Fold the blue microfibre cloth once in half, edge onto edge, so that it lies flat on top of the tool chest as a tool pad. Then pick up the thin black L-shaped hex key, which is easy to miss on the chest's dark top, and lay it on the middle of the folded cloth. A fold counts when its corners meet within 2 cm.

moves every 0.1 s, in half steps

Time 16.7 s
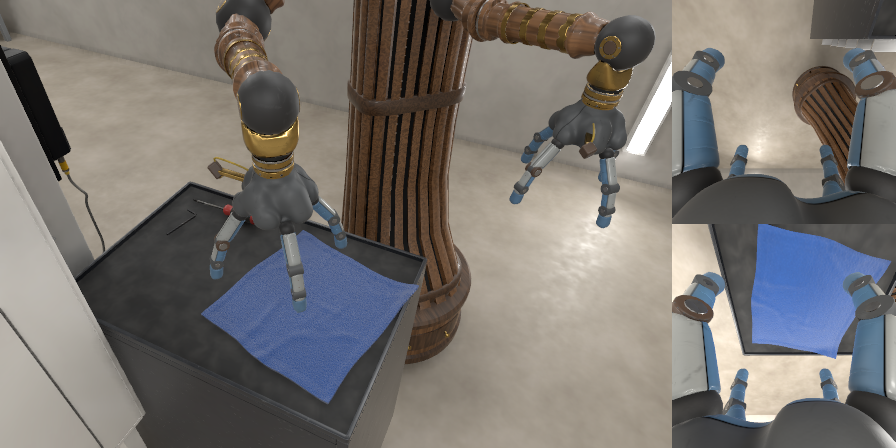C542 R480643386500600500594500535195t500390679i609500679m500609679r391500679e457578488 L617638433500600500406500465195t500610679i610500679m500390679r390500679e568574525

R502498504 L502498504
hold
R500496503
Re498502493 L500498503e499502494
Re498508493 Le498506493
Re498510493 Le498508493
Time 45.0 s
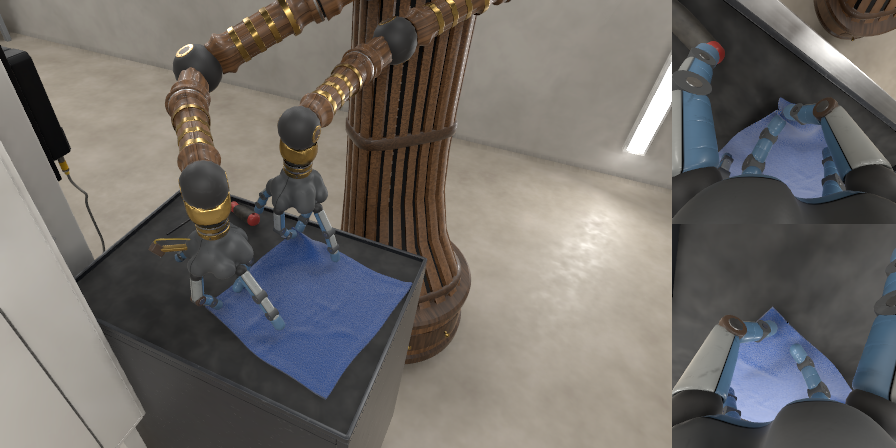C542 R448689402500600500559500581033t500474679i646500658m500526679r354500658e425611503 L481684445493600505559500581002t500513675i616500677m500491673r383500677e539603531

R505504509t500506500m500494500
R505502509t500505500m500495500
R505502509t500505500m500495500
R505502509t500505500m500495500
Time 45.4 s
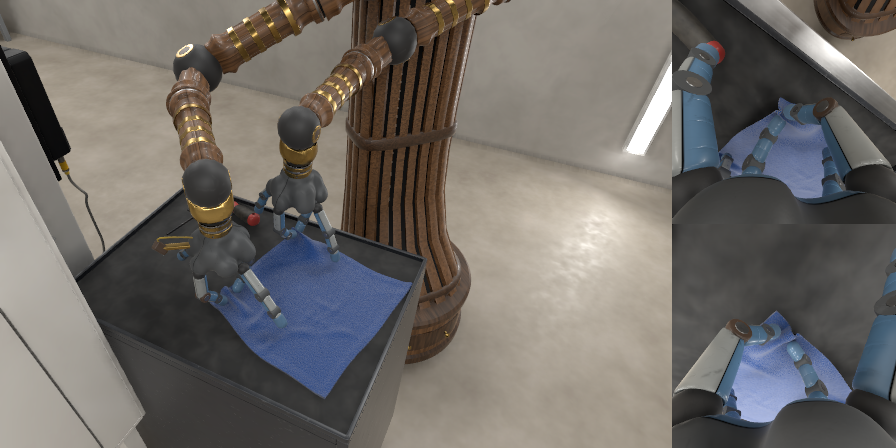C542 R449689403500600500559500580019t500480679i646500658m500519679r354500658e425612504 L481684445493600505559500581002t500513675i616500677m500491674r383500677e539603531

R505502509t500505500m500495500
R505502509t500504500m500495500
R505502509t500504500m500495500
R505502507t500504500m500496500
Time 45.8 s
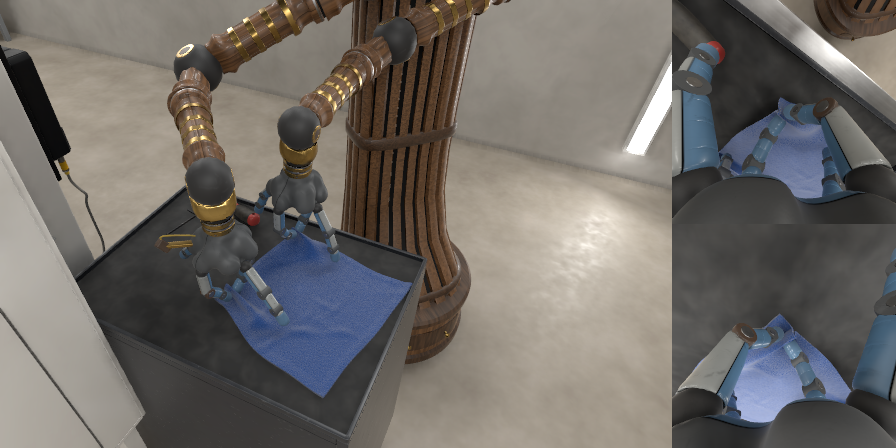C542 R450689404500600500559500580007t500486678i646500658m500513679r354500658e424612505 L481684445493600505559500581002t500513675i616500677m500491674r383500677e539603531

Rt500504500m500496500
Rt500504500m500495500
Rm500499500
Rt500509495i497500503m500487493r503500503
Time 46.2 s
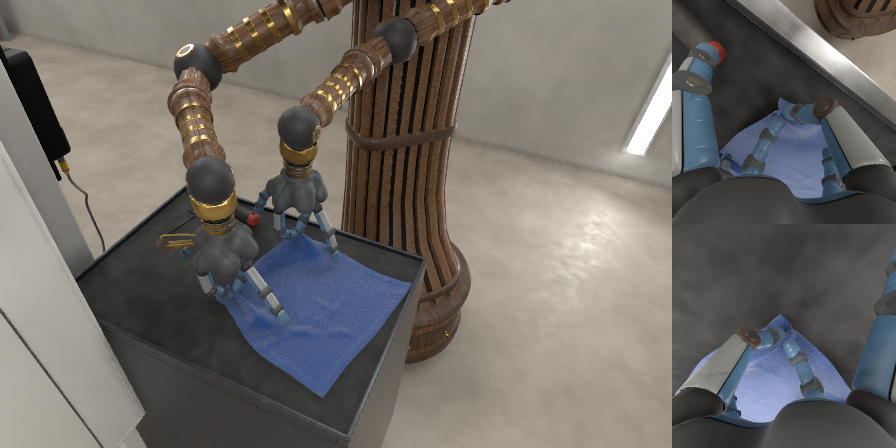C542 R450689405500600500559500580004t500488680i646500658m500512680r354500658e424612505 L481684445493600505559500581002t500513675i616500677m500491674r383500677e539603531

Rt500518489i493500506m500475484r507500506
R502504504t500523485i493500506m500468477r507500506
Ri492500506r508500506
Ri492500506r508500506
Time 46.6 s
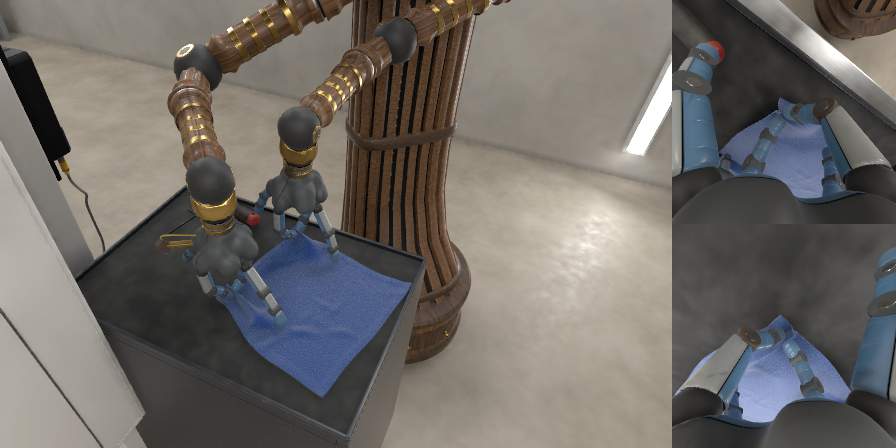C542 R450689405500600500559500580002t500489679i637500665m500510679r363500665e424612505 L481684445493600505559500581002t500513675i616500677m500491674r383500677e539603531

Ri492500506r508500506
Ri492500505r508500505
Ri492500505r508500505
Ri492500505r508500505
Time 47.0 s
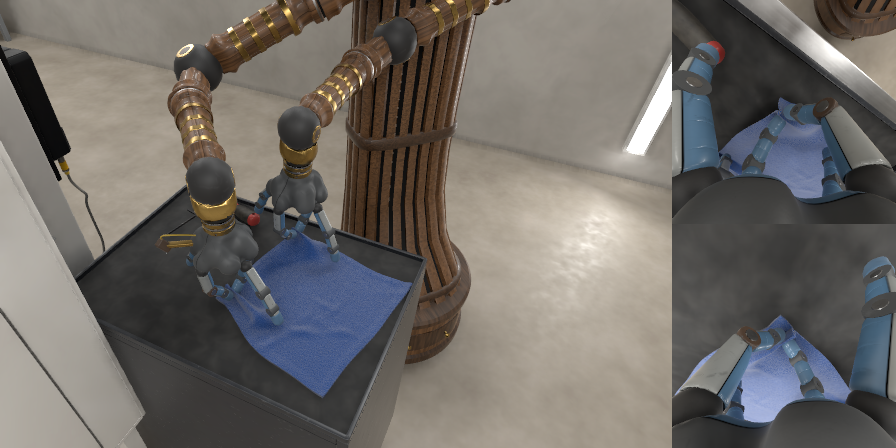C542 R450689405500600500559500580002t500489679i628500671m500510679r372500671e424612505 L481684445493600505559500581002t500513675i616500677m500491674r383500677e539603531

Ri492500505r508500505
hold
Rr503500501
Ri499500500r501500500
Rr501500500
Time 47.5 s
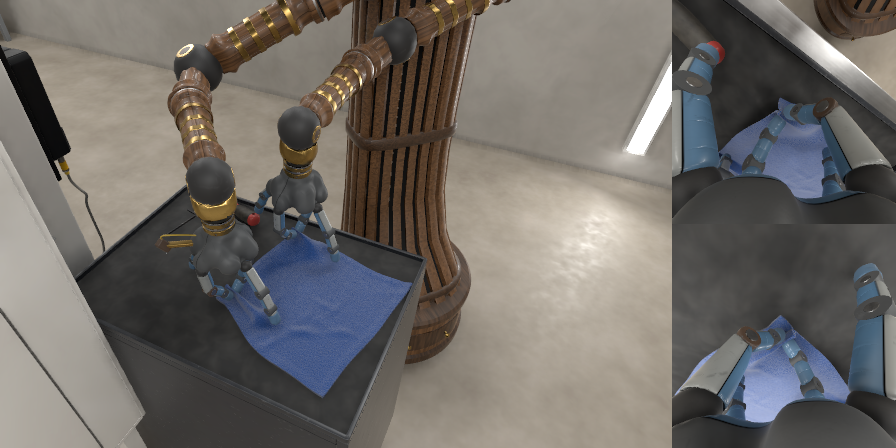C542 R450689405500600500559500580001t500489679i620500676m500510679r380500675e424612505 L481684445493600505559500581002t500513675i616500677m500491674r383500677e539603531

Ri499500500r503500501
Ri497500501r504500501
Rr504500501
Ri497500501r502500501
Ri498500501
R502502504 L502496504
R502488504 L502484504
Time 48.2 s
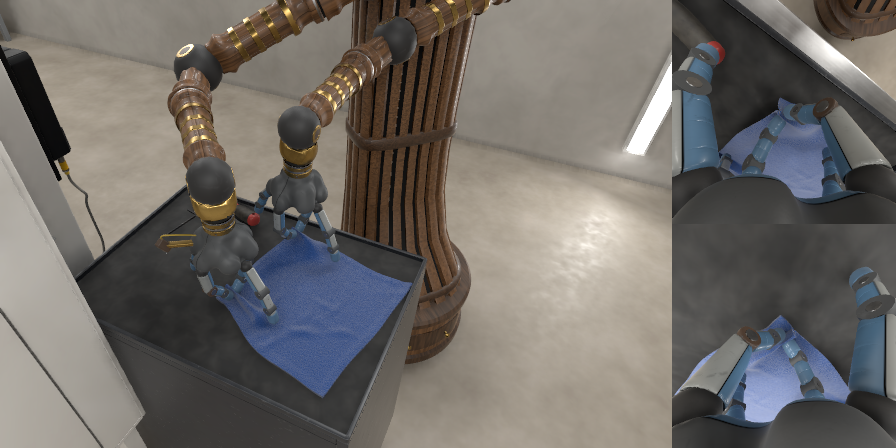C542 R450689405500600500559500580001t500489679i616500677m500510679r384500677e424612505 L481684445493600505559500581002t500513675i616500677m500491674r383500677e539603531

R500470503i499500500 L502470504498500499500
R502444501 L502452504497500497500
R502426501 L503440505497500495500
R502420501 L503434505497500495500e489468501
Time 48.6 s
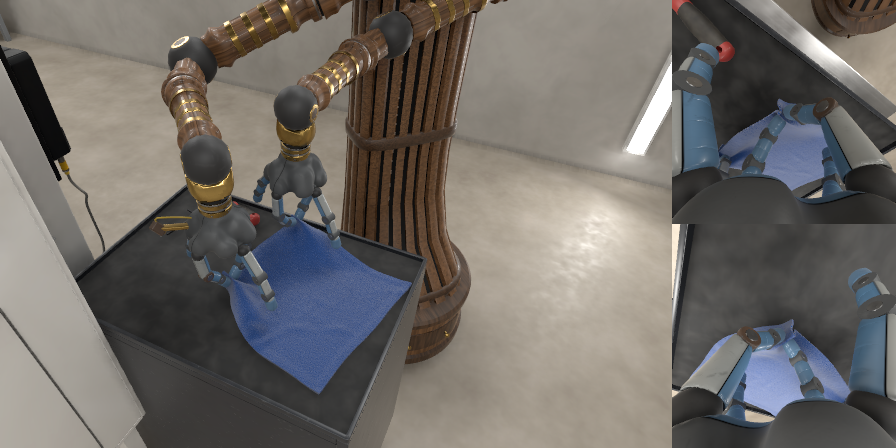C542 R450676405500600500559500580001t500489679i615500677m500510679r384500677e422608505 L481672445496600503559500581002t500513675i616500677m500491674r383500677e537600534

R502422501 L502434507497500495500t500491494m500512492e487466503
R500422500500500500500 L502434504497500495500t500490494m500514491e497480495
R500422500 L502434504497500495500t500489493m500515490e503492487
R500436500 L503446505498500496500t500487492m500517488e507498485
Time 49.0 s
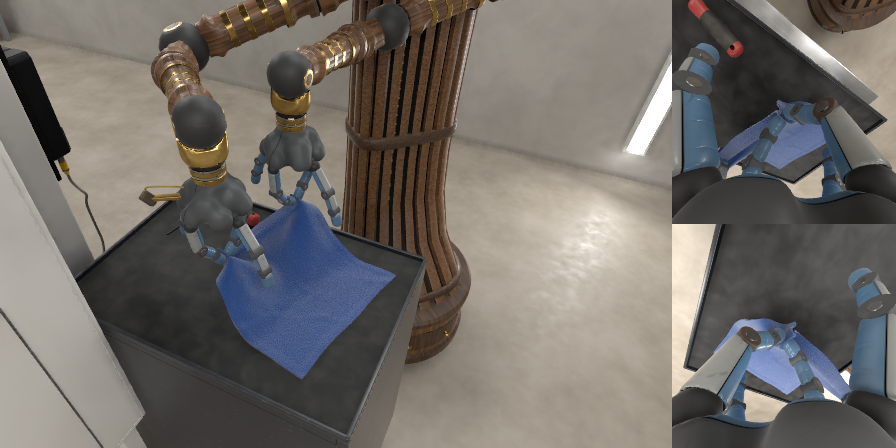C542 R450659404500600500559500580001t500489679i615500677m500510679r384500677e420599504 L481658446499600500559501581002t500512675i616500677m500491673r383500677e535596536

R502454501 L503462505t500486491m500519487e506496484
R502476501 L502482504500500497500
R500490503
L502498504500500500500
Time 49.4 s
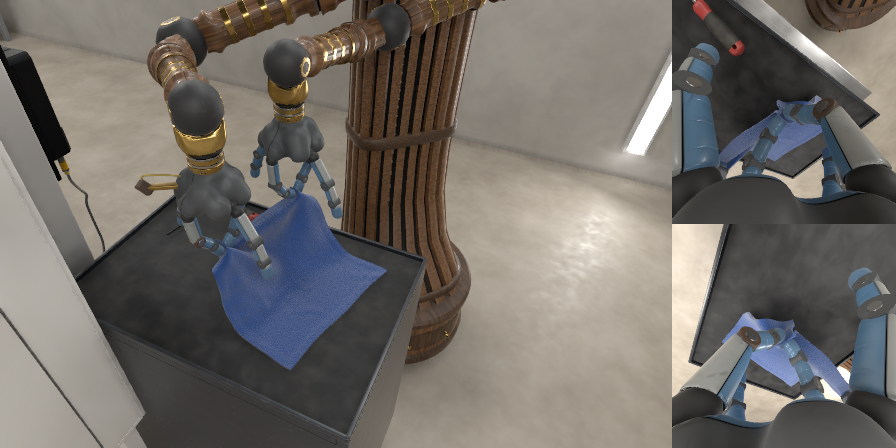C542 R450655404500600500559500580001t500489679i615500677m500510679r384500677e419596503 L481655446500600500559500581001t500512675i616500677m500491673r383500677e535596535

hold
hold
hold
hold
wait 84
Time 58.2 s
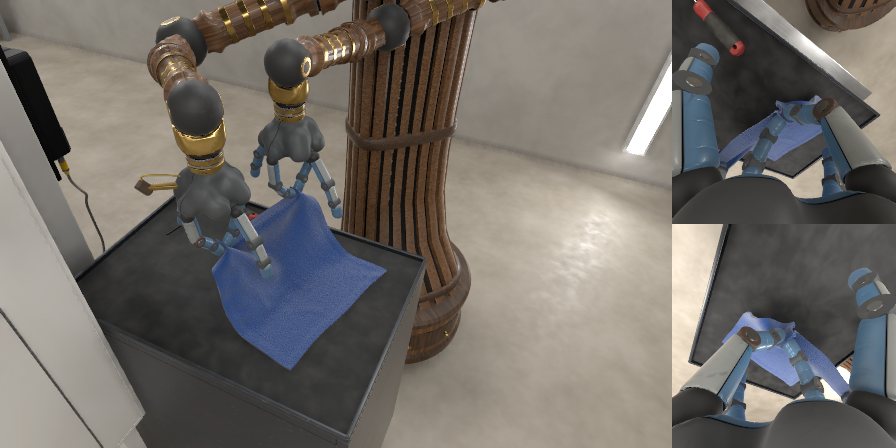C542 R450655404500600500559500580001t500489679i615500677m500511679r384500677e419596503 L481654446500600500559500581001t500512675i616500677m500491673r383500677e535597536

R514504496 L515506494
R527512486497502500500 L530514486500502500500
R542520478499504502500 L546522479500504500500
R551524473500504500500 L556524474500504500500
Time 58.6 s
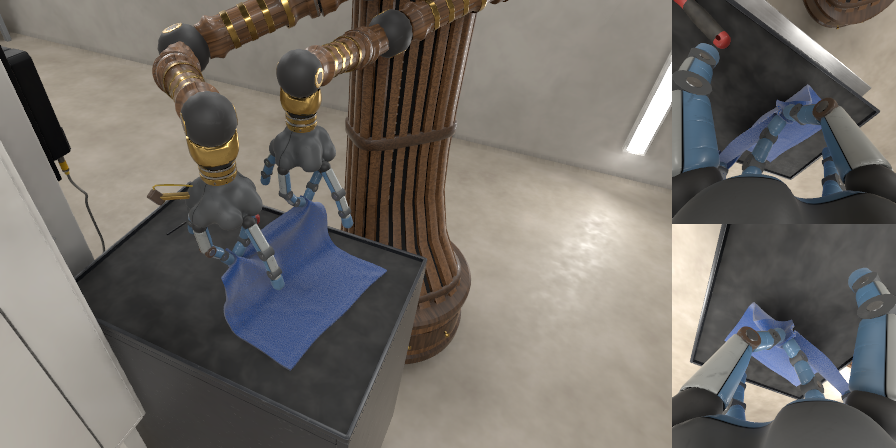C542 R455658401500600500561500579001t500489679i615500677m500511679r385500677e421598498 L487658442500600500560500580001t500512675i616500677m500491673r383500677e537600534

R553528471e522514458 L558528471500504500500
R551530473497502500500e522514461 L557530469
R549532473497504500500 L553534471500502500500
R547536474 L550538474500502500500
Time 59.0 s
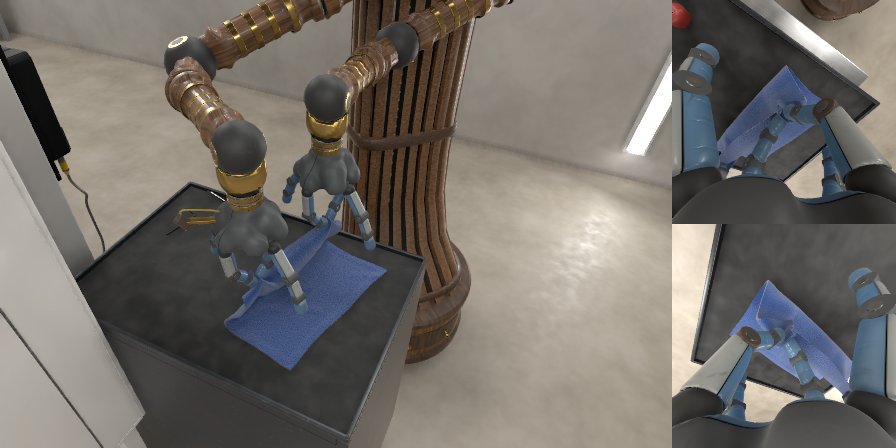C542 R468667393500600500563500578001t500489679i615500677m500511679r385500677e426602489 L500666434500600500563500578001t500512675i616500677m500491673r383500677e541605531

R545540475 L549540473500502500500
R540542474 L546546473
R537546474 L540550474e522514477
R535546477 L538548477e520512475
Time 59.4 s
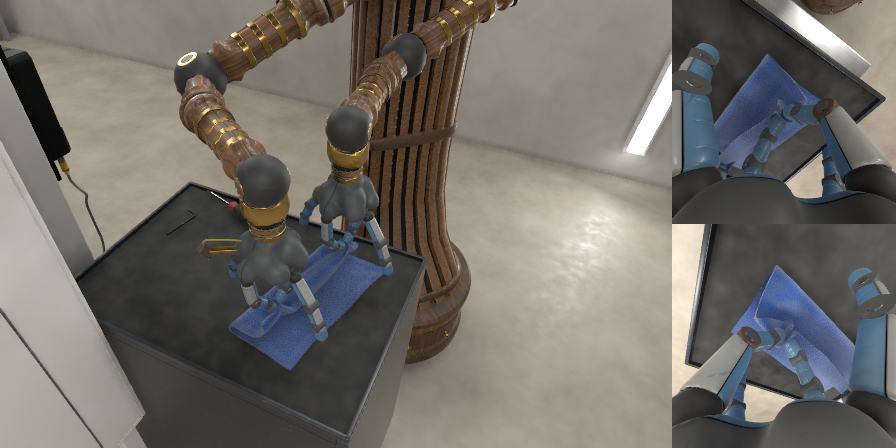C542 R476676387500600500563500578001t500489679i615500677m501510679r385500677e432607482 L509676428500600501563500577001t500512675i616500677m500491673r383500677e545610526

R525534482 L528538482e519510477
R519522490 L520526488e515504482
R508510496 L510510498
hold
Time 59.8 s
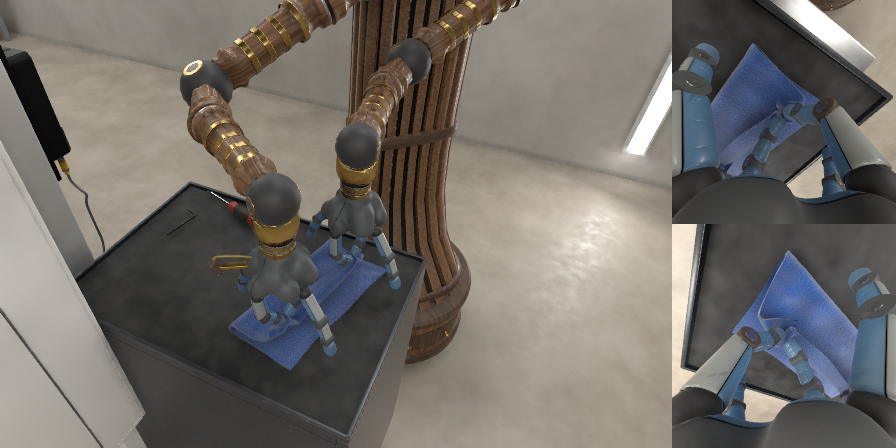C542 R480682384500600500563500578001t500489679i615500677m501510679r385500677e435610478 L513682424500600501563500578001t500512675i616500677m500491673r383500677e548612523

hold
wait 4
L502498504
hold
hold
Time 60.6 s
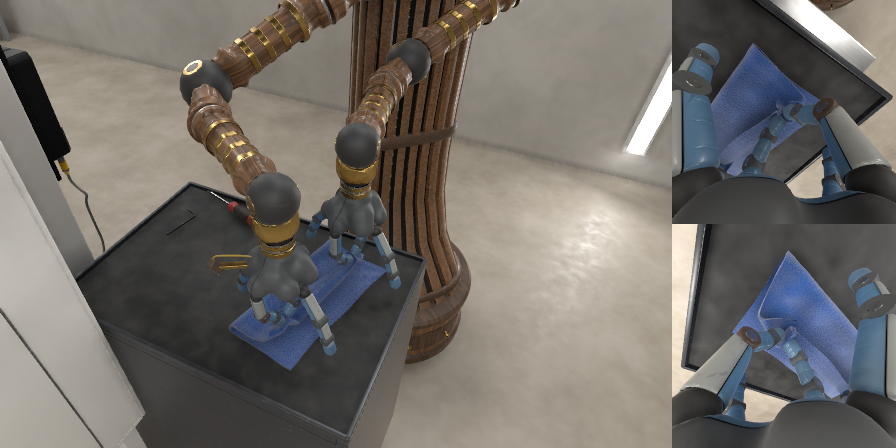C542 R480682384500600499563500578001t500489679i615500677m501510679r385500677e435610479 L513682424500600500563500578001t500512675i616500677m500491673r383500677e548612523

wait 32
R502498501500502500500t500519487i503500499m499472480r498500499 Lt500488493i502500499m500516489r498500499
Rt500508493i513500494m499487490r487500493 Lt500497497i513500493m500505496r488500493
R502496504t500493498i525500485m499506498r479500487 Lt500508502i517500491m500491503r479500487
Rt500487500i522500486m499514500r474500483 Lt500512503i522500486m500485505
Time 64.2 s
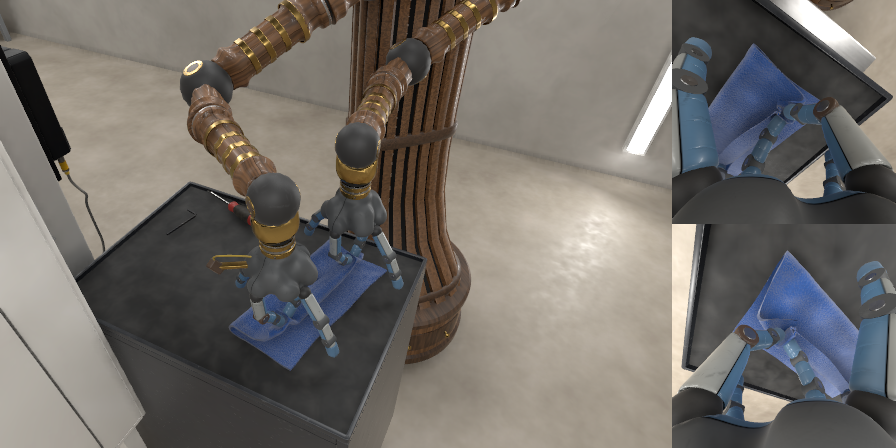C542 R480682384500600500564500577004t500488677i628500671m501511677r373500671e435610479 L513682424500600500563500578005t500514675i626500672m500489674r373500671e548612523

Rt500486501i516500489m499515501 Lt500513504i518500487m500484506r484500489
R502498501i510500492m500512502r489500492 Lt500506502i513500489m500490503r488500491
Rt500498500m500504501 Lm500497501
Ri502500498
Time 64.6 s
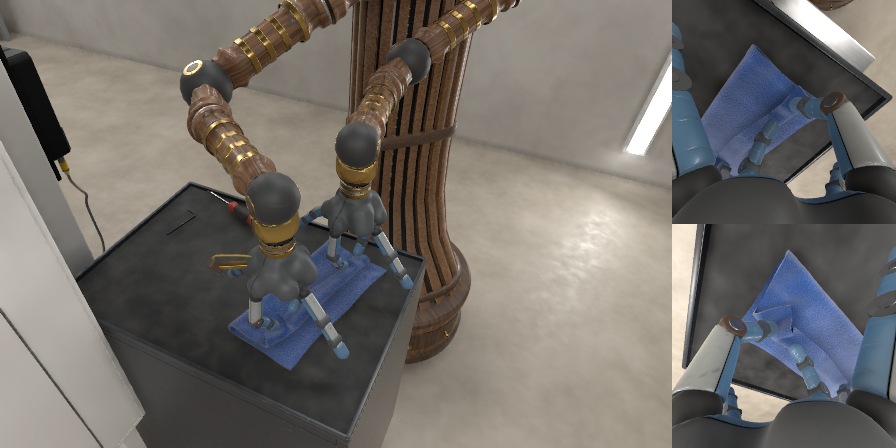C542 R480682384500600499564500577032t500474678i645500658m500526678r354500658e435610479 L513682424500600500563500578031t500525679i644500658m500475679r355500659e548612523

Rt500501500 Li502500499
R502494504 L502494504i500500501
R499490504 L499490504i500500501
R492482504 L493482505
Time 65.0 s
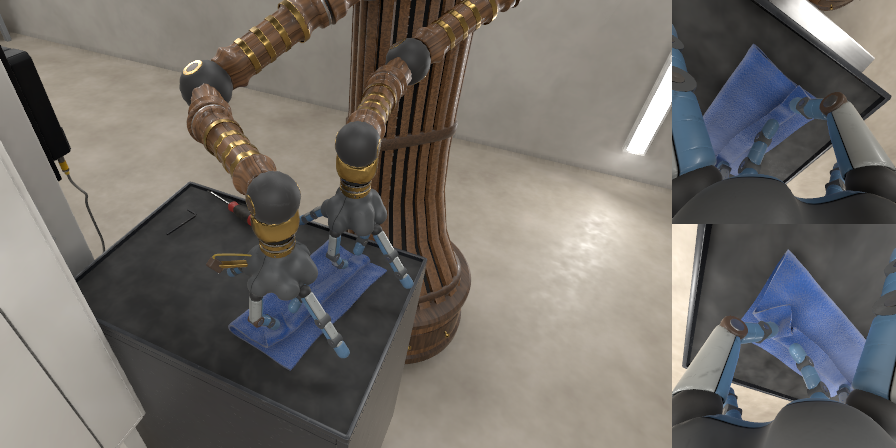C542 R480681384500600499564500577030t500475678i646500658m500525679r354500657e435610479 L513681424500600500563500578030t500525679i646500657m500475679r355500659e548612524

R481478510 L484478513
R469482521 L473482527
R463494526 L471496535i501500499
R466510521 L477512533
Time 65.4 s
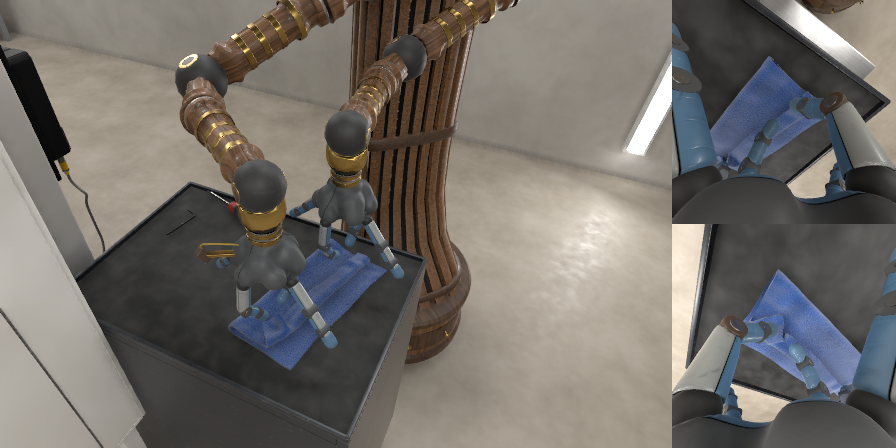C542 R473678387500600499563501577030t500475678i646500658m500525679r354500657e432609484 L507679429500600500563500578030t500525679i645500659m500475679r355500659e545612527

R478524513e497504510 L486526523
R492534504 L498534512i502500498
R502532494 L509532502
R514518486 L519518493
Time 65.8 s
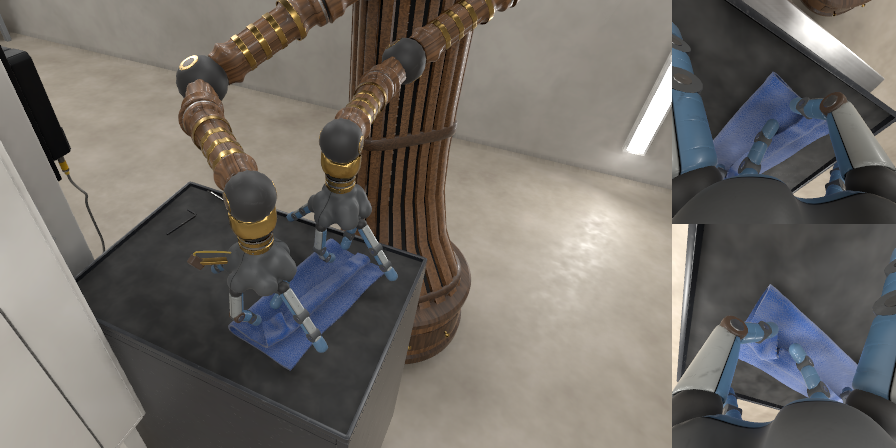C542 R470685388500600500564500577030t500475678i646500658m500525679r354500657e432611485 L506686432500600500563500578030t500525679i644500659m500475679r355500659e546615529

R524504481 L528504485
R532498474 L537498481
R537496471 L542498478
R538498470t500503499i497500502m500495498r502500501 L543498476e511494475
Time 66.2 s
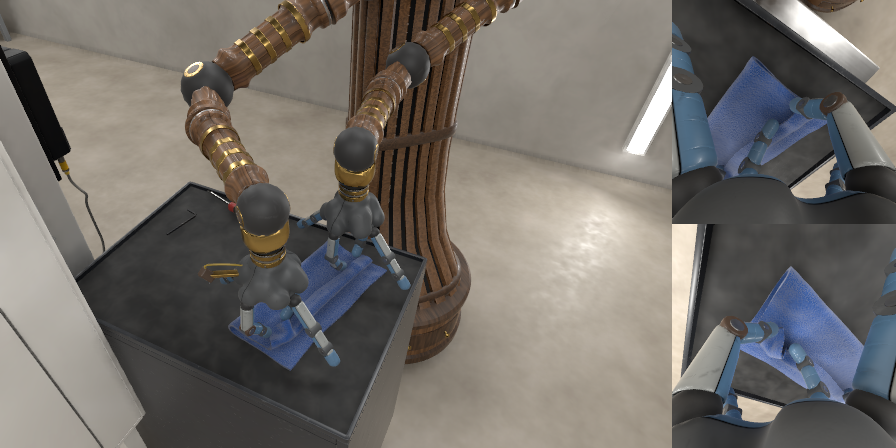C542 R477686382500600500564500577030t500475678i646500658m500525679r354500657e436611478 L513686427500600500563500578030t500525679i644500659m500475679r355500659e549616526

R536498470t500504498i493500506m500494497r506500505 L543498476
R536494470i492500506r507500506 L540494476
R533486473i492500506m500498499r508500506 L538488480
R529478477t500497502i506500495m500505503r495500496 L531478482
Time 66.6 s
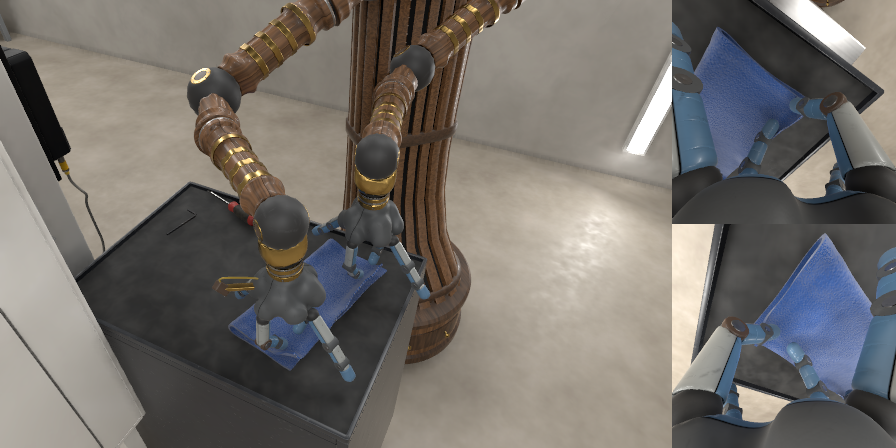C542 R484685374500600500564500577021t500479677i637500664m500520676r361500664e441610470 L522685421500600500563500578030t500525679i644500659m500475679r355500659e551616522

R524464484 L524464486
R516448490e504472477 L518450491
R508444496 L509446495
R504452501 L504454501
